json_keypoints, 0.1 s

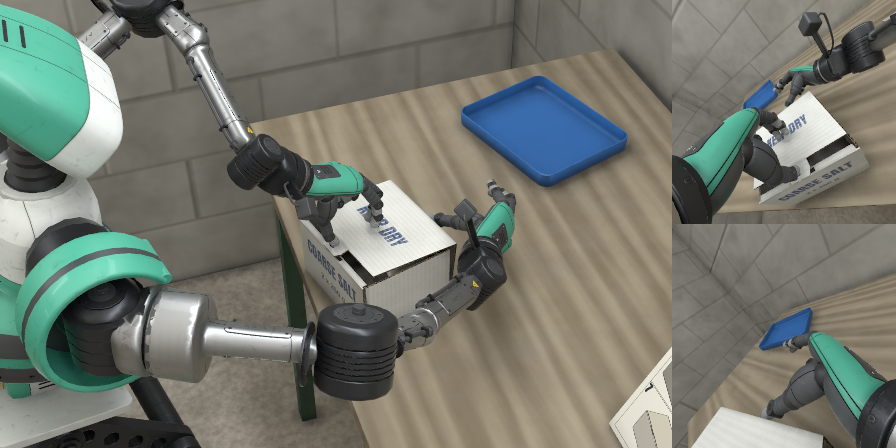R 659 -73 104, 1 95 -30, 100 1 5, 96, tips 15 -11 123, 24 106 124, 6 106 125, -10 41 66, -21 39 59. L 466 -65 141, 17 0 -99, -99 0 -17, 51, tips 15 -14 125, 24 -79 125, 6 -80 126, -10 -40 66, -22 -39 60. Base. Camera -119 -1173 1253, 34 67 -66, 87 -49 -5
{"right": {"points": [658.7, -187.8, 140.8, 601.4, -74.1, 101.3, 717.2, -72.8, 107.4], "thumb": [14.9, -11.2, 123.3], "index": [23.7, 106.1, 124.2], "middle": [6.3, 106.2, 125.5], "ring": [-9.8, 40.6, 66.0], "little": [-21.1, 39.4, 59.5]}, "left": {"points": [446.0, -65.4, 259.7, 431.1, -65.2, 135.4, 501.0, -65.2, 147.3], "thumb": [15.3, -13.5, 124.9], "index": [23.7, -79.3, 125.2], "middle": [6.2, -79.5, 125.6], "ring": [-9.7, -40.1, 65.8], "little": [-21.6, -38.8, 59.6]}, "base": [0.0, 0.0, 0.000]}

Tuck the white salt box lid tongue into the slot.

{"right": {"points": [660.4, -187.6, 139.9, 602.3, -74.2, 100.7, 718.1, -71.9, 107.5], "thumb": [15.8, -13.2, 122.2], "index": [24.1, 106.0, 124.6], "middle": [6.2, 106.8, 125.1], "ring": [-9.9, 40.7, 66.1], "little": [-20.9, 39.4, 59.5]}, "left": {"points": [448.9, -65.9, 259.5, 432.7, -65.4, 135.5, 502.4, -65.5, 146.4], "thumb": [15.3, -14.5, 123.9], "index": [23.8, -79.2, 125.2], "middle": [6.2, -79.7, 125.6], "ring": [-9.7, -40.1, 65.9], "little": [-21.4, -38.8, 59.7]}}
